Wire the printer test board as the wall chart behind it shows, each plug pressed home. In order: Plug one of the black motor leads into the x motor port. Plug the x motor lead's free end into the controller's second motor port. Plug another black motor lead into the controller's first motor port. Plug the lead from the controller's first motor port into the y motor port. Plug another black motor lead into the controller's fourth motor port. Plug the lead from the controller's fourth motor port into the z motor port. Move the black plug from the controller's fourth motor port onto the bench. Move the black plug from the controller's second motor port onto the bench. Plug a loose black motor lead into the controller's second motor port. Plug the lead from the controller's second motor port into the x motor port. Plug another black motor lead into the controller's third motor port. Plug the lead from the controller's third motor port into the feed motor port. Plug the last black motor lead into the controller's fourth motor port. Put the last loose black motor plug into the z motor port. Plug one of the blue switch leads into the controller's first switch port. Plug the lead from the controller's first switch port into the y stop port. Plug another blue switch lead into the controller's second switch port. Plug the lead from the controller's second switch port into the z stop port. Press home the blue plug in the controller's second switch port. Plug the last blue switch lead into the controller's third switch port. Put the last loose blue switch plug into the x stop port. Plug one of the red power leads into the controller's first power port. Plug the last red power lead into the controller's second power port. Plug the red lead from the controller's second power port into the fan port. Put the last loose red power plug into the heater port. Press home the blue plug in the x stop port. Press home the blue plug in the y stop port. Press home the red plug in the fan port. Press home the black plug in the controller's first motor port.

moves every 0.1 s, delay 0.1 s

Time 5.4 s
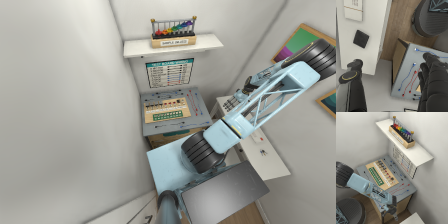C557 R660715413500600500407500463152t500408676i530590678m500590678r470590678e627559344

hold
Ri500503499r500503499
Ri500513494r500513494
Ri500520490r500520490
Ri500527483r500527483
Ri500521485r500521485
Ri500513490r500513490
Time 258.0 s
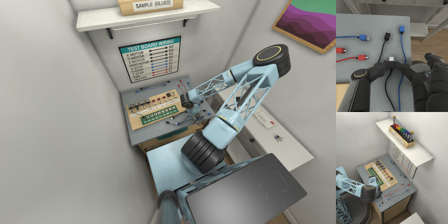C557 R567715388547587514532498405008t500482675i530594676m500514678r470595676e618575368

R502506501498500506500e515503487
R502504501498500505500
hold
R500502500
hold
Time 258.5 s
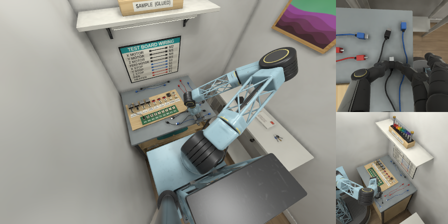C557 R568717389540591511532498405008t500483675i530594676m500514678r470595676e623576363

hold
hold
hold
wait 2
Rt500507497m500486494
Rt500502499m500497499
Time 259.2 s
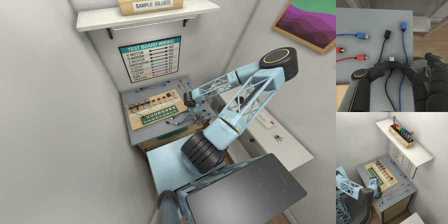C557 R567717389540591511532498405008t500483675i530594676m500514679r470595676e623576363

Rt500499500m500501500
hold
Rt500498500
Rm500500499
Rt500495501m500503500
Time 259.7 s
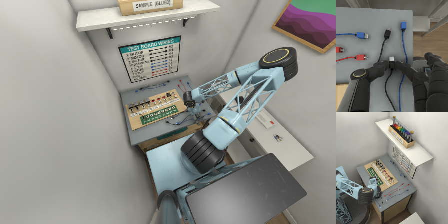C557 R567717389540591511532498405011t500482675i530594676m500516679r470595676e623576363

Rt500490501i500513494m500509500r500512494
Rt500486501i500517491m500510499r500517491
Rt500486501i500519488m500509499r500517490
Rt500487502i500516489m500502500r500516489
Rt500490502i500513491m500499500r500513490
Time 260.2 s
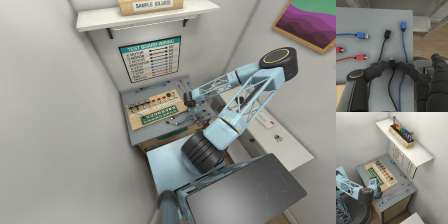C557 R567717389540591511532498405029t500474674i530610668m500526678r470610668e623576363

Rt500492502i500509493r500509492
Rm500498500r500505495
Rt500494502i500502498
Rt500495502i500503497r500502499
hold
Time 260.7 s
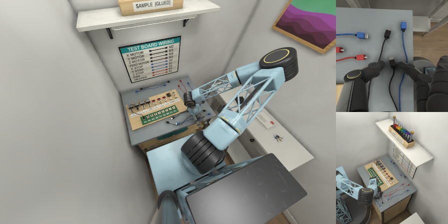C557 R567717389540591511532498405032t500469675i530622659m500525678r470624657e623576363

Rt500496502
Rt500497502i500504496
hold
R501503500499500500500t500497502
Rt500497502
R501503500499500499500t500498502
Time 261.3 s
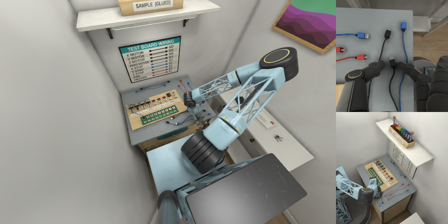C557 R567717389540591512532498405031t500470676i530622659m500524678r470625657e623575363

R500502499500500497500
R499502499500500493500
R499501498501500489500t500498501e477509528
R498501498503499486500t500499500
R497500498504499485500
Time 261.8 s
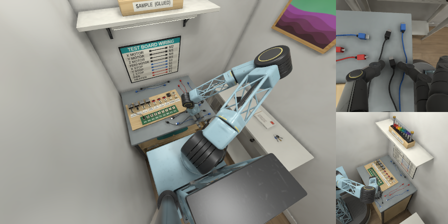C557 R567717388547587513532497405032t500469677i530622659m500524678r470625657e618577369

R496500498504499485500t500501499e464516535
R497500499505500485500t500503499
R498501499505500485500t500504499
R497501499505499485500t500504499e462524532
R497501499505499485500
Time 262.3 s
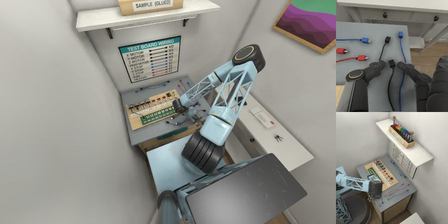C557 R566717388566572521533497406030t500471676i530622659m500524678r470625657e600584385

R497502499505499487500e454515528
R497502499504500489500e450505524
R497501499503500492500e458501517
R499501499502500495500e472500510
hold
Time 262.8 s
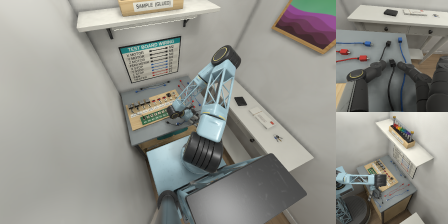C557 R566717387579554527534498406028t500473676i530622659m500524678r470625657e578591398

hold
hold
hold
R500499500499499501500
R501498499498498504500
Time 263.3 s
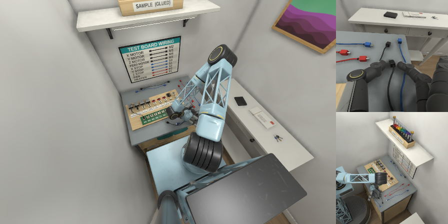C557 R566717387580554527534498406028t500473676i530622659m500524678r470625657e576590398

R503497498497496507500
R504497498495495509500
R503497499495494510500
R503497499495494511500e530475477
R503498500495494511500
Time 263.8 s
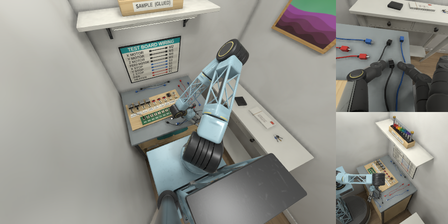C557 R566716387570565529542496409028t500473676i530622659m500524678r470625657e584581393

R502499500494495511500
R501500500494495511500
R501500499495494511500e529480473
R502500500496495510500
R502501501496496509500
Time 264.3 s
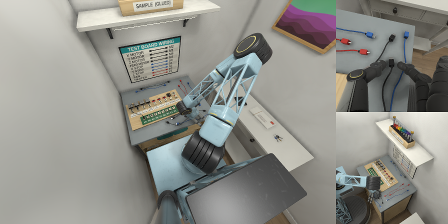C557 R567717387552581528551497414028t500473676i530622659m500524678r470625657e600569378

R500501501497497506500
R500500500498497504500
hold
hold
R500500500500500501500
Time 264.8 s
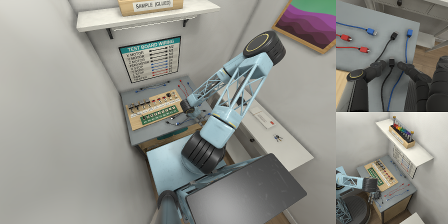C557 R567717387546585527555497416028t500473676i530622659m500524678r470625657e604565374

hold
R500500499
hold
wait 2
R500500501
Rt500502500i500503497m500499500
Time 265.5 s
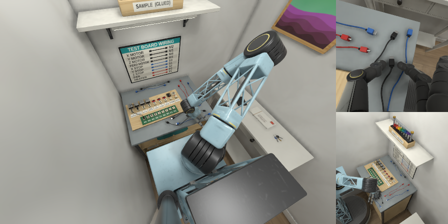C557 R567717387545585527555498416028t500473676i530622659m500524678r470625657e604565373

R501500501t500505500m500496500
Rm500496500
Rt500505500i500503497m500496500
Rt500505500m500495500
Rt500505500
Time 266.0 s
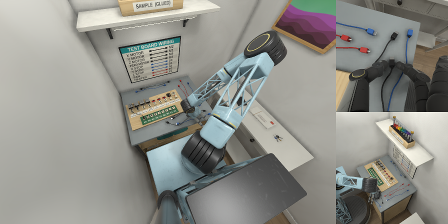C557 R567717387545585527555498416017t500479676i530621660m500519678r470625657e605565373

Rt500505500m500495500
Rt500505500m500495500
Rt500505498i500503497m500491497r500499501
Rt500511495i500499501m500482492r500495504
Rt500516492i500495504m500474487r500491507
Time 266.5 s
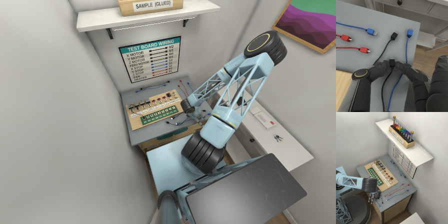C557 R567717387545585527555498416010t500483676i530619662m500516678r470623659e604565373

Ri500493505r500492506
R499499499t500516493i500493505m500474488r500492506
R498496499501502498500i500492505r500492505
R496492499502504497500i500492505r500492505e492501506
R492486499504506495500i500492505r500492505
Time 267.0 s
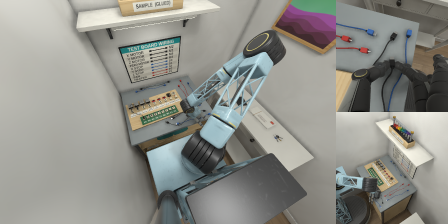C557 R567715387548584527552498415009t500484675i530608670m500516678r470609668e603565374

R490480498505507493500i500492505r500492505
R486477498505507492500i500493503r500492505e471495515
R483477497504507492500i500496502r500492504
R482478494503506493500i500497501r500494503
R478477492503505493500i500496502r500496502e465494515
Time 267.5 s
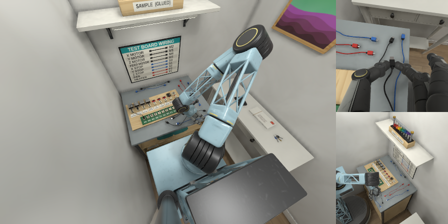C557 R561705386559576527543499410009t500484675i530599674m500516678r470598675e592562379

R475476490503505493500
R474475490503505493500e461495514
R474474489503505492500
R474473488503504492500e462494508
R475475488503504493500
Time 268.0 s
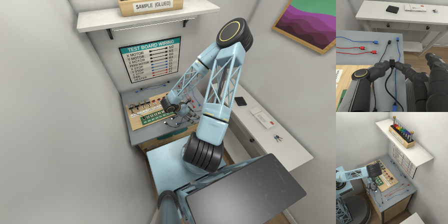C557 R548693380570567526535500406009t500484675i530596676m500516678r470596676e573559386

R478476488502504494500
R479476489501502495500e472490501
R477477490500501496500
R478477490499500496500
R478477489499500496500
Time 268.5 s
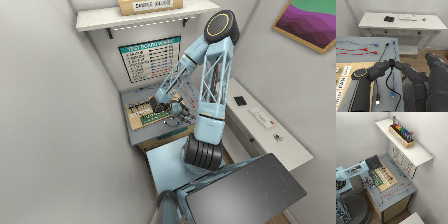C557 R536679374576560526532500405009t500484675i530595676m500516678r470596676e558553386

R479477488500500496500e477490496
R479477488500501496500e470482490
R479477488500500496500e464474483
R477476488500500496500
R477476487500500496500
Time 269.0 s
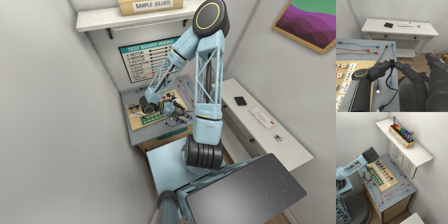C557 R524666367580554526533497406009t500484675i530595676m500516678r470596676e540542379

R479476488e473480482
R479476488500501498500e473472473
R479476487
R480476487
R482475489
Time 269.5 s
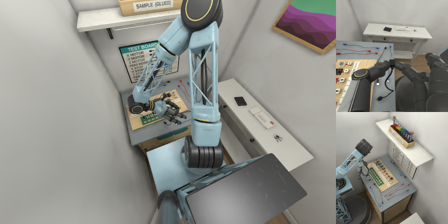C557 R513653360582552526532496405009t500484675i530595676m500516678r470596676e529531368

R483478489
R484481490
R489486493
R494491496
R498496497
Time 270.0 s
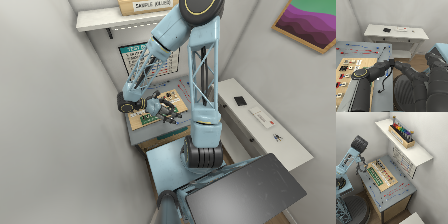C557 R507645356582552526532496405009t500484675i530595676m500516678r470596676e527526362

hold
hold
hold
hold
hold
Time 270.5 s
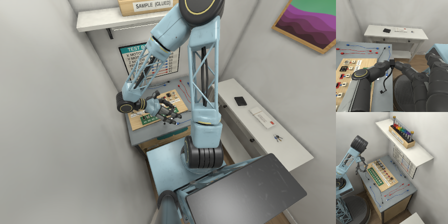C557 R506644356582552525532496405009t500484675i530595676m500516678r470596676e527525361

hold
hold
hold
hold
hold
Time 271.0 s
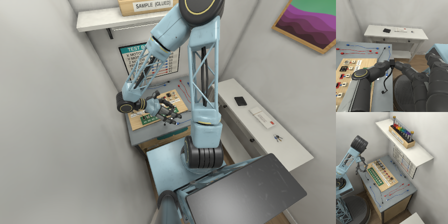C557 R506644356582552525532496405009t500484675i530595676m500516678r470596676e527525361

hold
hold
Rt500515494i500499500m500473487r500499500
hold
hold
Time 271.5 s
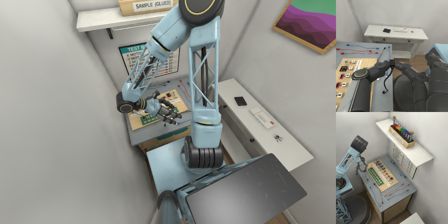C557 R506644356582552525532496405009t500484675i530595676m500515678r470595676e527525361

hold
hold
hold
hold
hold
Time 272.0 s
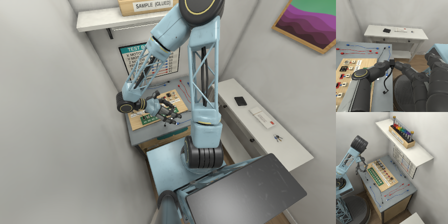C557 R506644356582552525532496405009t500483675i530594676m500515678r470595676e527525361

hold
hold
hold
hold
hold
R501505501499500501500
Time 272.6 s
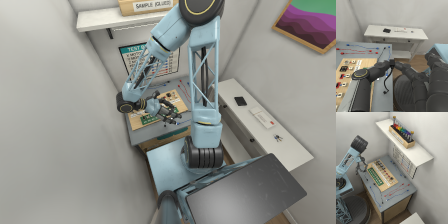C557 R506644356582552525532496405009t500483675i530594676m500515678r470595676e527525361

R503512503497501503500
R506520505496502504500
R510524507496502504500e513514518
R512525510497501503500
R513523512
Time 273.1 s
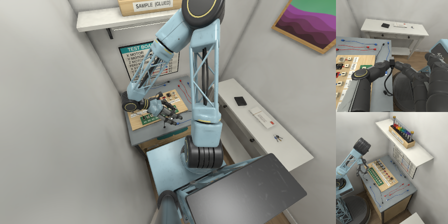C557 R509653358580557521530492405009t500483675i530594676m500515678r470595676e530529366

R516520515
R518518517
R519518520
R519519521e515513513
R517520520501499501500
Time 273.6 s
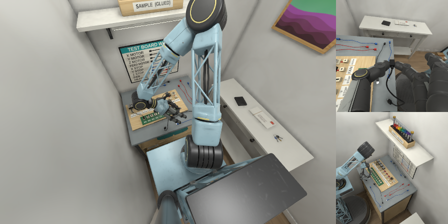C557 R519664368579557520529492405009t500483675i530594676m500515678r470595676e537537375

R516520518502498500500
R516519518502497500500
R515520518502497500500
R516520518502497500500e510515512
R515519518502497500500
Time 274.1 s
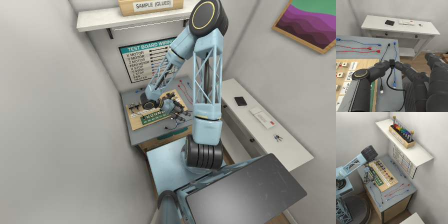C557 R526674377579557523532494406009t500483675i530594676m500515678r470595676e540543380

R514518518502497500500
R513518518502497500500
R512519519
R511518520502498500500e508515511
R510516519502497500500
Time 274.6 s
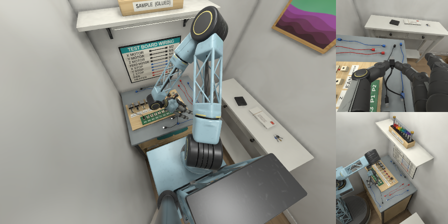C557 R533684387578556528536496407009t500483675i530594676m500515678r470595676e544550385

R509515519501496501500
R509515522500496501500
R509516524500496502500
R508517525500496502500e513511506
R506516526499496501500
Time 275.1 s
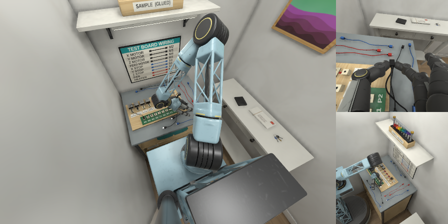C557 R538692398576557533541498409008t500483675i530594676m500515678r470595676e548556389

R505514524499497501500
R504511521500497501500
R503507515e507505502
R502505510500498501500
R501503505
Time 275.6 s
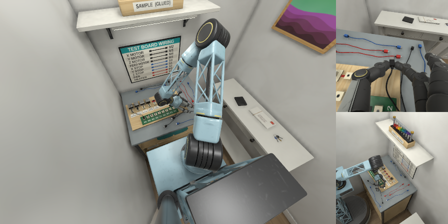C557 R540698409574558535545497411008t500483675i530594676m500515678r470595676e552561392

hold
hold
hold
hold
R497497501499499502500
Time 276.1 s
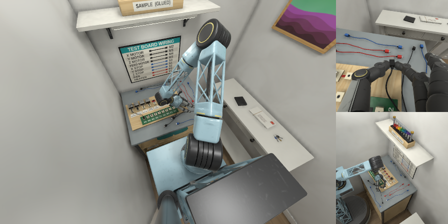C557 R541699410573558536546497411008t500483675i530594676m500515678r470595676e553561392

R494494502497497504500
R490490504495496507500
R487488505494495510500
R483487505493494511500e522477481
R482488505493493511500
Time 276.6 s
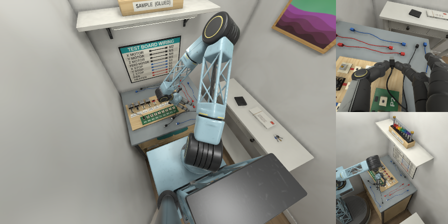C557 R536695411564568536552496414008t500483675i530594676m500515678r470595676e557554387

R481491505492493511500
R479493505492494511500
R477496504493494509500e514494491
R475499505494494508500
R472499506494495507500
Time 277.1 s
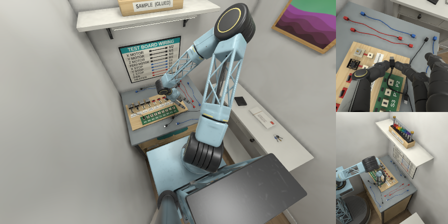C557 R524691414547582532562495422008t500483675i530594676m500515678r470595676e566547380

R468497507495495506500e498503504
R465496506495495505500
R465497505495495505500
R466498503495495505500e496507506
R467499500495495506500
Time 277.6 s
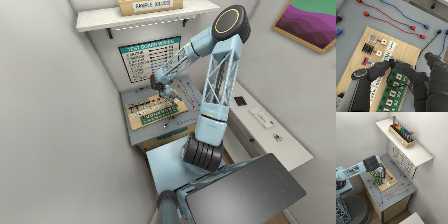C557 R507691416537589528569494428008t500483675i530594676m500515678r470595676e564549381

R469500494494497507500
R470500490492499508500e503509506
R469499486491500509500
R469499485490501509500e507514508
R469500484490501509500
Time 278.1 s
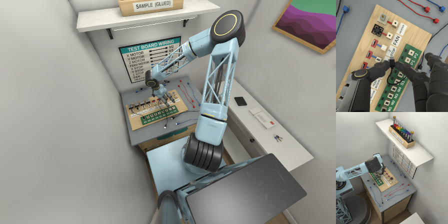C557 R490691411524596517572494431008t500483675i530594676m500515678r470595676e564553384

R470500485490501509500
R474500485490502510500e511519508
R478500486490503510500
R483501486490504510500
R487501487491506510500
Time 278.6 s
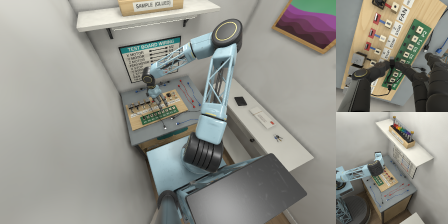C557 R476690403509600499570493429008t500483675i530594676m500515678r470595676e567561389

R491502486492507510500
R495502485492507510500
R497502483492507510500
R498502483492507510500
R498502482492508510500e530522498
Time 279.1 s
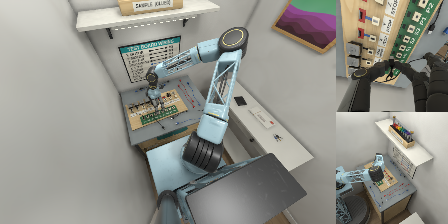C557 R472691395491598485562494422008t500483675i530594676m500515678r470595676e578568389

R497502484491508510500
R495502484491507510500
R492502486492507510500
R489503486493508510500
R487506486494509509500
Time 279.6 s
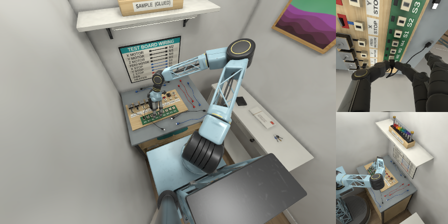C557 R468692386470592473551492414008t500483675i530594676m500515678r470595676e593581388

R486510486495510509500
R485515488496509509500
R487517491497506506500
R489518494
R490515496
